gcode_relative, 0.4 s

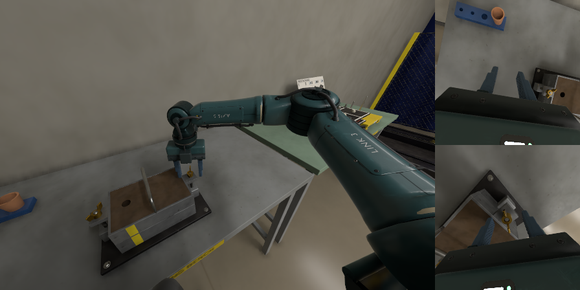R 489 -39 125, -1 0 -100, -20 -98 0, 60. L 402 423 244, 42 12 -90, 29 -96 1, 41. Base. Camera 115 -25 477, 80 -24 -55, -28 -96 0

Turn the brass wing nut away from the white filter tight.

T1 G91 G1 X-0.2 Y0.0 Z7.4 A0.0 B0.0 C-0.5 S59.9
